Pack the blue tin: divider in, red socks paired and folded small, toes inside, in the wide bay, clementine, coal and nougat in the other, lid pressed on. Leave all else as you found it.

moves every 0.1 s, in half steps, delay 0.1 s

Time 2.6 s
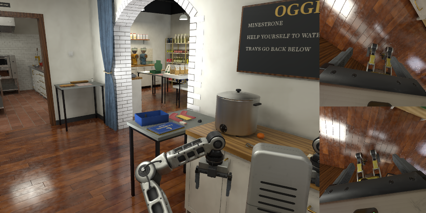C515 R636636413500600500592500460110e673614361 L555646445500600500592500461110e491624439

hold
R500498500 L500498500
R500490500e500490500 L500490500e500490500
R500478500e500478500 L500478500e500478500
R500468500e500468500 L500468500e500468500
R500460500e500462500 L500460500e500462500
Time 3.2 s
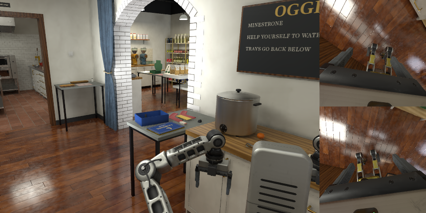C515 R636633413500600500592500460110e673612361 L555643445500600500592500461110e491622439

R500452500e498456501 L500452500e502456499
R500450500e498454501 L500450500e502454499
R500454500e498456501 L500454500e502456499
R500458500e500458500 L500458500e500458500
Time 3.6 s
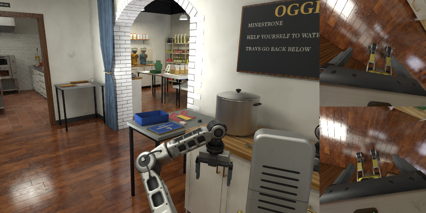C515 R636623413500600500592500460110e672602361 L555633445500600500592500461110e491612439

R500458500e500458500 L500460500e500458500
R500458500e500458500 L500460500e500458500
R500458500e500458500 L500458500e500458500
R500458500e500458500 L500456500e500458500
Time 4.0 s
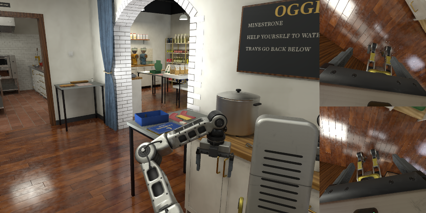C515 R636613413500600500592500460110e672593361 L555624445500600500592500461110e491603439

R500460500e500458500 L500460500e500460500
R500460500e500460500 L500460500e500460500
R500462500e500460500 L500462500e500460500
R500460500e500460500 L500460500e500460500
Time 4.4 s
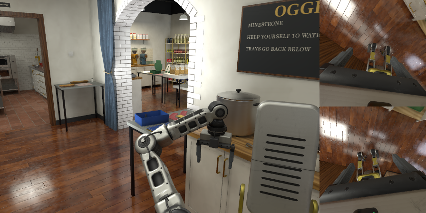C515 R636604413500600500592500460110e672584361 L555615445500600500592500461110e491594439

R500460500e500460500 L500460500e500460500
R500460500e500460500 L500460500e500460500
R500462500e500460500 L500462500e500460500
R500462500e500460500 L500462500e500460500
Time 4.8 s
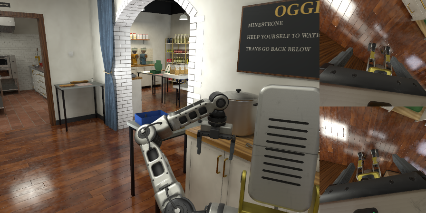C515 R636596413500600500592500460110e672575361 L555606445500600500592500461110e491585439

R500462500e500460500 L500462500e500462500
R500460500e500460500 L500460500e500462500
R500460500e500460500 L500460500e500460500
R500464500e503462501 L500466500e498462501
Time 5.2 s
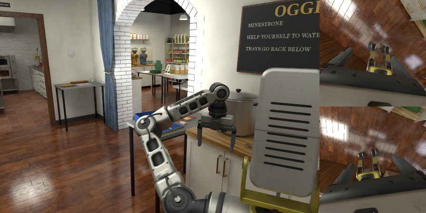C515 R636587413500600500592500460110e672566361 L555597445500600500592500461110e491576439

R500476500e506468499 L500474500e497468502
R500486500e503480498 L500486500e497480502
hold
hold
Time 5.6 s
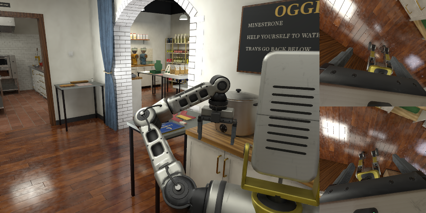C515 R635581413500600500592500460110e673559361 L555592445500600500592500461110e491570440

hold
hold
hold
B501500502
B505500509
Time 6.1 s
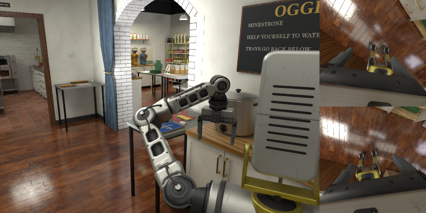C515 R636581413500600500592500460110e673560361 L555592445500600500592500461110e491570439

B508500515
B507500513
B505500506
B510500500
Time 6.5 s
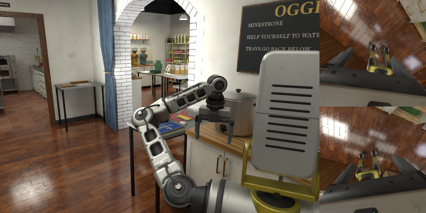C515 R634581418500600500593500463110e673559367 L552592447500600500593500464110e489570439

B521500499
B533500499
B543500499
B551500499
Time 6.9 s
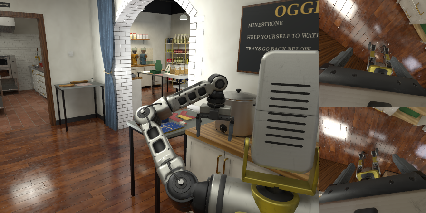C515 R637581425500600500593500463110e676559375 L555592454500600500593500464110e492570447

B557500500
B562500500
B565500499
B566500499
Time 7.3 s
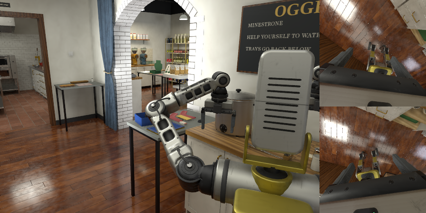C515 R646581448500600500593500463110e685559397 L565592477500600500593500464110e501570470

B565500499
B561500499
B556500499
B550500500
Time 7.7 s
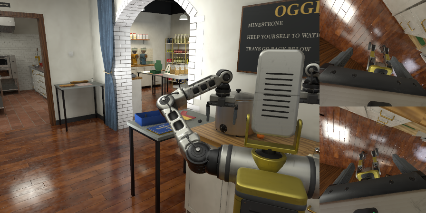C515 R657581475500600500593500463110e696559424 L576592504500600500593500463110e512570497

B542500500
B532500500
B521500500
B510500500
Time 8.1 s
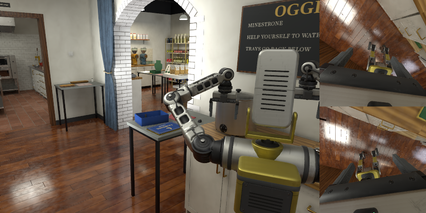C515 R664581493500600500593500463110e703559441 L583592522500600500593500463110e519570514

B504500503
B505500512
B512500523
B519501534
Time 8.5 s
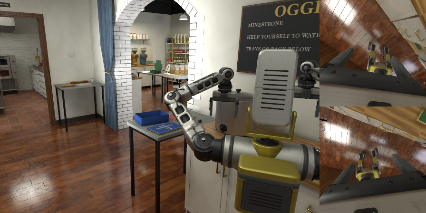C515 R664581496500600500593500464110e704559446 L582591524500600500594500465110e519570516

R500502507 B524501543
L497500502 B529501552
B533501560
B537502567
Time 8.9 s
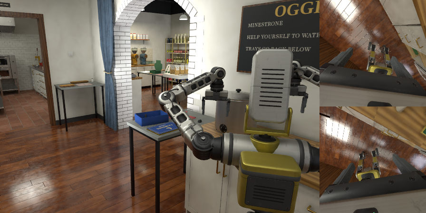C515 R657581514500600500597500476110e703559469 L573592531500600500597500477110e510570516

B539503572
B541503576
B542503578
B542503578
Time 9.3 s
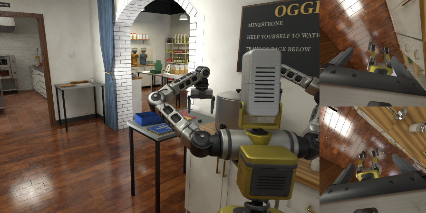C515 R641581542500600500600500498110e695559508 L554592541500600500600500498110e497570512

B541503577
B540503575
L499500498 B538503571
B535502565
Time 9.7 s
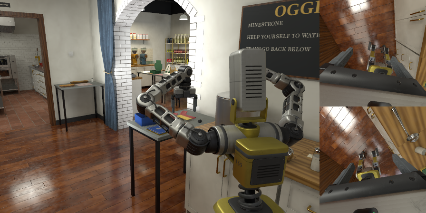C515 R616581568500600500598500521110e677559547 L532592546500600500598500522110e484570504

B532502558
B527501550
B522501542
B517500532
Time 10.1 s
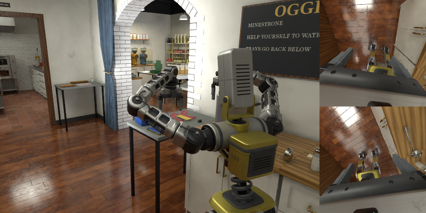C515 R594581583500600500592500539110e657559573 L515592546500600500592500539110e475570496

B511500521
L503500501 B505500510
R503500498
hold
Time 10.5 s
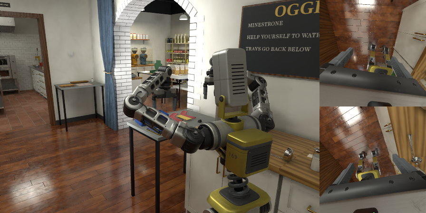C515 R584581588500600500589500545110e648559583 L509592546500600500589500545110e472570493

hold
L501500502
R500500500
hold
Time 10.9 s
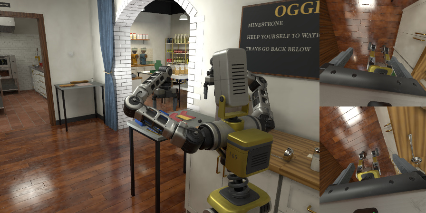C515 R585581587500600500589500545110e649560582 L509592545500600500589500545110e472570493

hold
R538524522504508500497e548500486 L501508530518516503500e500492488
R576548544510514501494e592500467 L504516558536530507500e499486475
R595556549513518502500e603510463 L507518568543536510500e494500478
R596554546513518502497e593532474 L505518569544536509500e487518486
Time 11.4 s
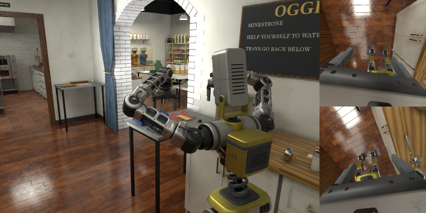C515 R593587592500600504592498540104e659560579 L509594552498599513594497535110e472568491

R592554546512518500500e584550481 L501518569543536507500
R592554546512516500497e576560484 L503516565542536508500
R595554544512516500500e571564479 L507510556537532508500
R598556545512518500497 L507506544531524505500
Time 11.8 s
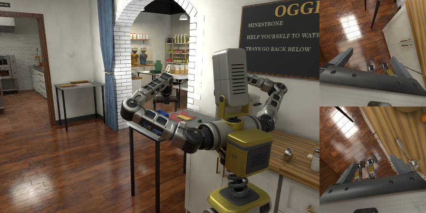C515 R613599602500599513596497527098e678569574 L510597566500590544600497507110e469573489

R597556548512518500500 L504506530520516502500
R595558549512518500500 L501504518513510502500
R593558545513518499500 L501502509
R592556543513518499495
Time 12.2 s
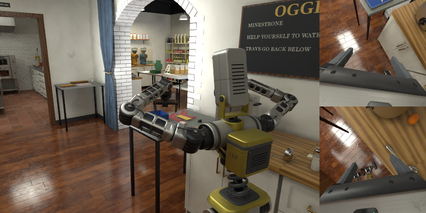C515 R634611613501598521599496514095e692586569 L511598573504582558600500493110e467577488

R591554544512518500500
R592556546512518500497 L499500498500500500500
R592556546512518500500
R593554545513518499497 L500500500
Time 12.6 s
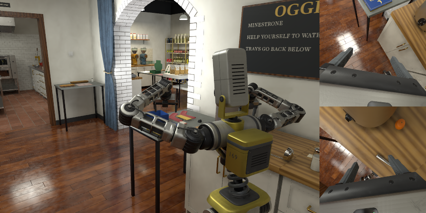C515 R654624623504595530600496500087e699600560 L511599574504581558600500493110e467578488

R595554544514518501500e514548464
R595556544513518502497e510548469
R593554545513516502500
R589554545513516499497
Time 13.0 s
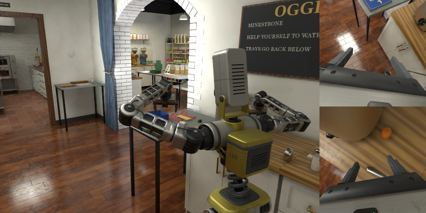C515 R675636632508593537599497486081e703611553 L511599574504581558600500493110e467578488

R580550546513518499500
R569546548512516500500
R556546548507510500500
R542544548e495466524
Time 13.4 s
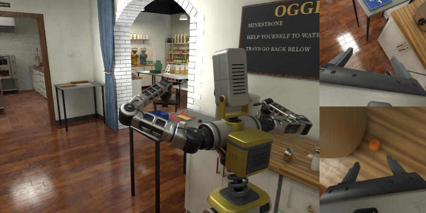C515 R693648642512589544597499474078e704613550 L511599574504581558600500493110e467578488

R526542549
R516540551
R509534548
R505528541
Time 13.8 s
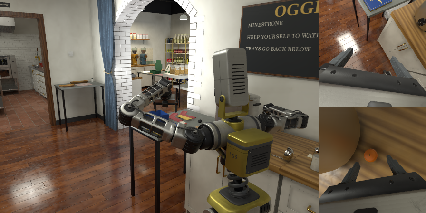C515 R700658653513589544596499472078e701606557 L511599574504581558600500493110e467577487

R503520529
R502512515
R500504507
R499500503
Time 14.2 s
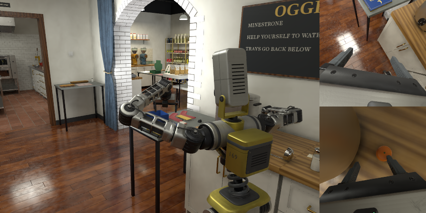C515 R701663659513589545596500473078e698602563 L511599574504581558600500493110e467577488

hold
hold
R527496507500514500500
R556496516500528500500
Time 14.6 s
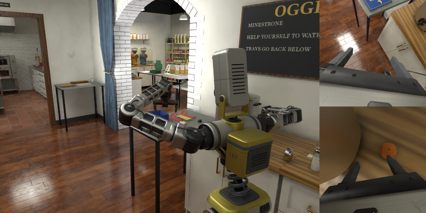C515 R701663659513588545596500473078e698601563 L511599574504581558600500493110e467577488

R561498518498530501500e479494531
R554498513498526501500e480502530
R538498510500518500500
R523496508500510500500
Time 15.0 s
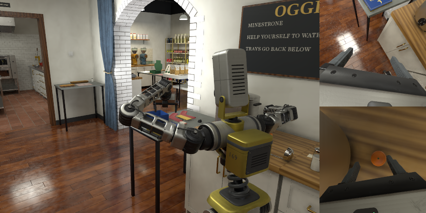C515 R713662662521589540589500454078e693600569 L511599574504581558600500493110e467578488

R509498504500504500500
R503500501
hold
hold
R504524500500500500495
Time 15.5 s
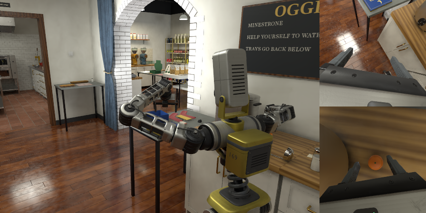C515 R716662663523589539586500450078e692600571 L511599574504581558600500493110e467578488

R509546499
R510552501500500500495
R507544500
R504534500
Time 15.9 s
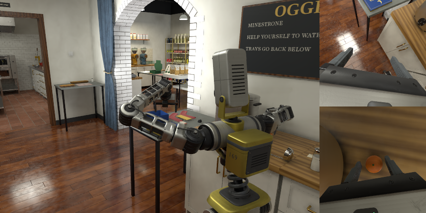C515 R717670663523589539586500450068e690602573 L511599574504581558600500493110e467578488

R502526499
R500518500
R500510500499500498495
hold
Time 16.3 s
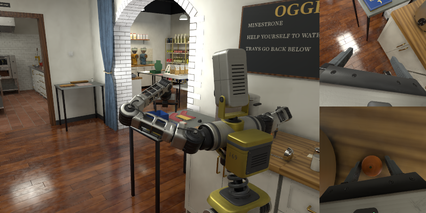C515 R718676663523589540586500450068e688604575 L511599574504581558600500493110e467578488

R500500500500500500495
hold
R500500500500500500495
hold
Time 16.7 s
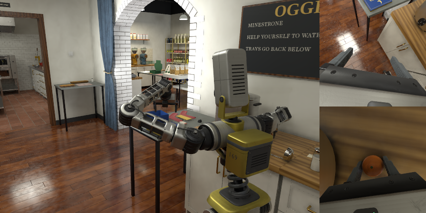C515 R718676663523589539586500450058e688604575 L511599574504581558600500493110e467578488

R500500500500500500495
hold
R500494500500500500495 L504504500497496499495
R499456498 L523520500481480495500
R497418499 L545536502464464493500
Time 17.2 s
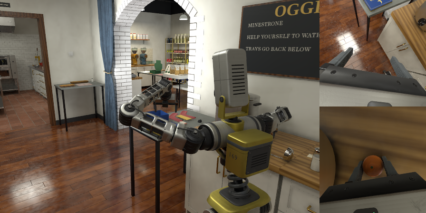C515 R718676663523589539586500450053e688604575 L511599574504582558600500494110e467578488

R497402499 L558542504456456491495
R496406498 L558542504454454492500
R487414494 L552538502459458494495e556474576
R472424488500498500500 L544530500466464494500e548482558
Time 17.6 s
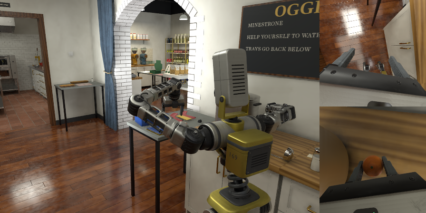C515 R717656663523589539586500450053e693600570 L522607574496595530597496525100e477571506

R455432482500492500500 L532520500476476495495
R442442476500484500500 L519514501486486496500
R426456472500478500500 L507506500495494499495
R413466465500478500500
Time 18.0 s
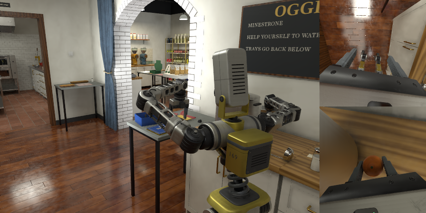C515 R708641659521589541589500455053e697599564 L530612575495599510590500545090e485568516

R406468462500478500500 L500500500
R402468460501478502500
R401472461501478502500
R401474461500476500500
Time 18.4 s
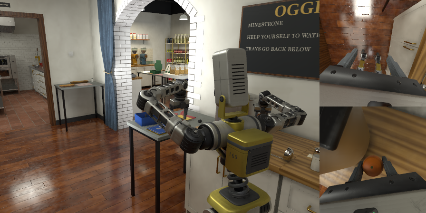C515 R689634651514588545595500470053e700603559 L530613575495599510589500545085e485568516

R401476461500476500500
R399476462498478501500
R397474463498478501500
R397470463501476502500
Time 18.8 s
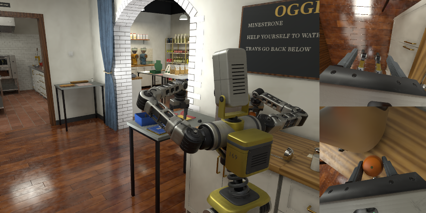C515 R668628642507588548599500486053e701602558 L530613575495599510589500545085e485568516

R400472459501476502500
R401474458500478500500
R401472458500478500500
R401472458500476500500e477464527
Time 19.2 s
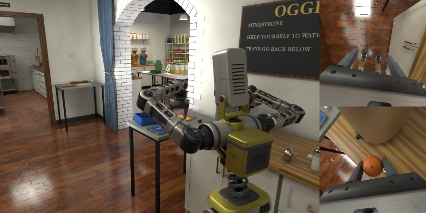C515 R646621633499587549600500503053e698599562 L530613575495599510589500545085e485568516

R401470458500478500500
R402466460501478502500
R400470459498478501500
R400470459500478500500
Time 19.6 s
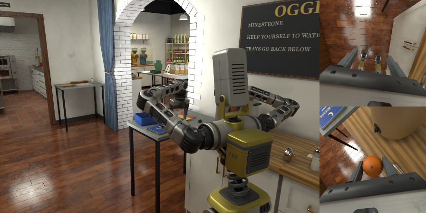C515 R625614624490587549598500520053e692590569 L530613575495599510589500545085e485568516

R401470461500478500500e452448533
R403470461501478502500e449446527
R414474464501480502500
R428480468501482502500
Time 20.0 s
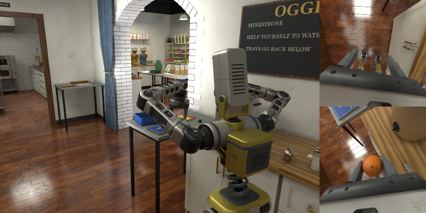C515 R603608615483587547593499536053e681579577 L530613575495599510589500545085e485568516

R450486478500488500500
R471490487500494500500
R487494494
R497498499500498500500
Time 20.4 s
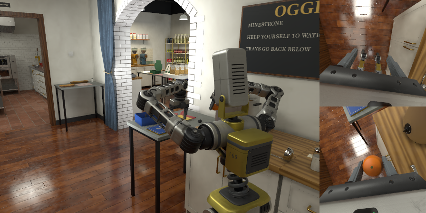C515 R591605609479587545590499544053e673574580 L530613575495599510589500545085e485568516

hold
hold
B500500501
B503500509
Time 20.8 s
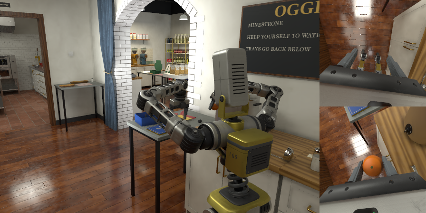C515 R591604609478587545589499545053e673574580 L530613575495599510589500545085e485568516

B508500524
B514501540
R494502501 L496502500499498498500 B519501553
B522501563
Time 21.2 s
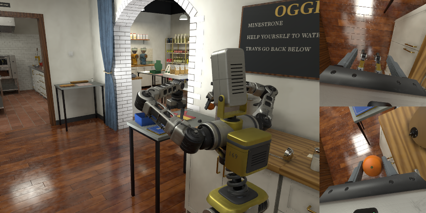C515 R582604612475587543586499551053e665574588 L523612573494599510586500551085e482568511

B524501568
B523501567
B521501561
B518501552
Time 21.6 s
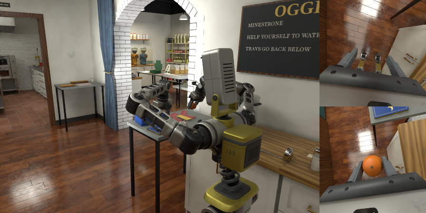C515 R551605616467587538574499567053e638573610 L501613566493599508574500567085e474569498

B514501539
B508501523
R504498500 L503498501
B504500500
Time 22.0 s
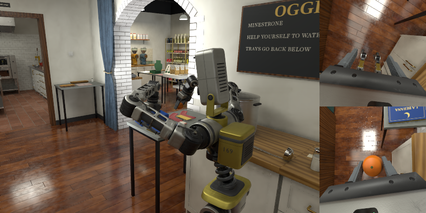C515 R532605615463587533566499575053e619573620 L489613560493599507565499576085e470569488

R504498500 B510500499
B517500500
B524500500
L498502501500502500500 B530500500
